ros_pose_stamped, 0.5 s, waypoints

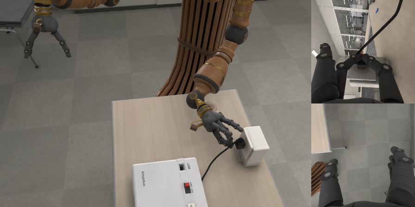R 685 -244 993, 36 18 -91, 68 -72 13, 126, tips 0 -75 145, 23 74 147, 0 74 147, -23 74 147. L 498 481 816, 42 91 0, 1 0 -100, 0, tips 0 6 144, 23 -86 142, 0 -6 146, -23 -81 144. Camera 1059 573 1678, -49 -38 -78, -61 79 0
right_pose: {position: {x: 0.6849, y: -0.2437, z: 0.9931}, orientation: {x: -0.904, y: -0.375, z: -0.206, w: 0.015}}
right_gripper: {position: 0.1261}
right_thumb: {thumb_x: 0.0000, thumb_y: -0.0753, thumb_z: 0.1451}
right_index: {index_x: 0.0230, index_y: 0.0736, index_z: 0.1467}
right_middle: {middle_x: 0.0000, middle_y: 0.0736, middle_z: 0.1467}
right_ring: {ring_x: -0.0230, ring_y: 0.0736, ring_z: 0.1467}
left_pose: {position: {x: 0.4982, y: 0.4809, z: 0.8159}, orientation: {x: -0.691, y: 0.149, z: -0.154, w: 0.690}}
left_gripper: {position: 0.0000}
left_thumb: {thumb_x: 0.0000, thumb_y: 0.0060, thumb_z: 0.1444}
left_index: {index_x: 0.0230, index_y: -0.0856, index_z: 0.1422}
left_middle: {middle_x: 0.0000, middle_y: -0.0058, middle_z: 0.1465}
left_ring: {ring_x: -0.0230, ring_y: -0.0809, ring_z: 0.1438}

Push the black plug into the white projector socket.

right_pose: {position: {x: 0.6853, y: -0.2437, z: 0.9927}, orientation: {x: -0.904, y: -0.374, z: -0.206, w: 0.015}}
left_pose: {position: {x: 0.4997, y: 0.4799, z: 0.8156}, orientation: {x: -0.691, y: 0.149, z: -0.153, w: 0.690}}
left_thumb: {thumb_x: 0.0000, thumb_y: -0.0059, thumb_z: 0.1386}
left_index: {index_x: 0.0230, index_y: -0.0892, index_z: 0.1391}
left_middle: {middle_x: 0.0000, middle_y: 0.0124, middle_z: 0.1368}
left_ring: {ring_x: -0.0230, ring_y: -0.0781, ring_z: 0.1452}
